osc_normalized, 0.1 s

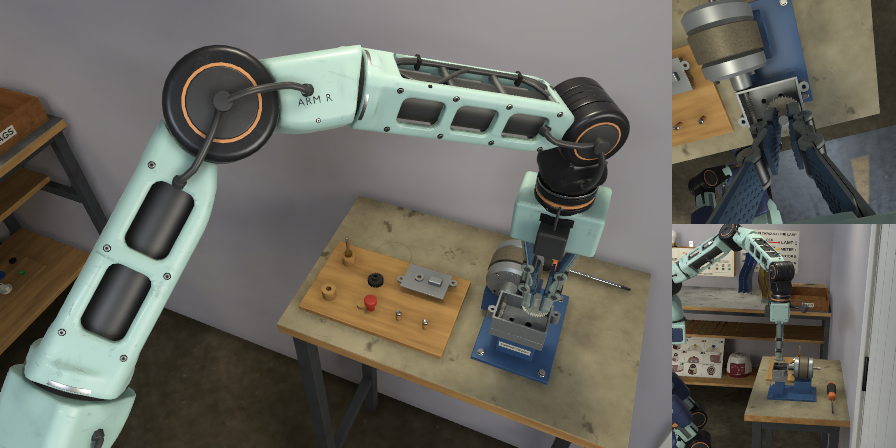R 401 -466 144, 0 -2 -100, -30 -95 2, 10. Base. Camera -95 -310 773, 69 15 -71, 14 -99 -8

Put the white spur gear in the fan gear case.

[0.004, 0.003, -0.012, 0.000, 0.000, 0.000, 0.99, 0.000, 0.000, 0.000]
